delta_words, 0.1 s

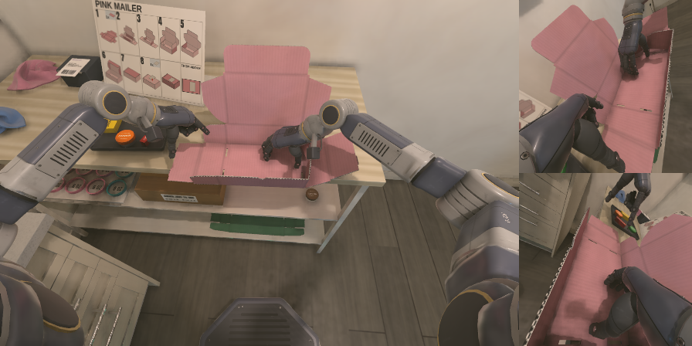R 69 574 439, 0 100 -1, -94 0 35, 78, tips 15 1 124, 21 93 125, 4 94 125, -13 94 121, -28 95 107. L -192 493 440, 3 100 3, -72 4 -69, 72, tips 15 12 123, 15 -106 124, 6 -44 74, -10 -40 66, -22 -39 60. Base. Head 0 55. Camera 595, 0 82 57, 100 0 0

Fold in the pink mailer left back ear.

R down 15 tipaway 0 open 1t500500500i500500500m500500500r500500500l500501500 L left 45 near 1 ccw 1 tipright 1 open 1t501500500i500500500m500500500r500500500l500500500 B500500500
